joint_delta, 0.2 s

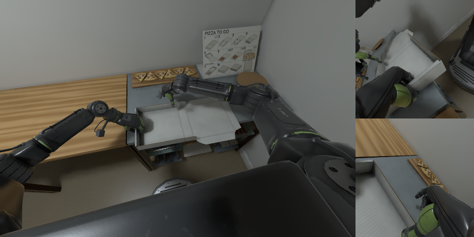R joints 65 28 -81 84 44 -54 42, 583 -72 887, 2 0 -100, 93 37 1, 58, tips 15 -3 124, 15 96 125, 6 44 74, -10 40 66, -21 39 59. L joints 53 42 -71 87 96 -62 -64, 442 134 838, 0 1 -100, 10 99 1, 4, tips 14 -44 123, 20 -63 124, 5 -63 124, -12 -61 121, -27 -63 109. Torso joints 476. Base. Head -13 56. Camera 91 -16 1432, 54 -12 -83, -22 -97 0

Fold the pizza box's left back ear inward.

R505522516463528562438500t500500500i499500500m500500500r500500500l500500500 L497498497492497501497496t502484493i500515495m500505498r500505498l500500500 B500500500
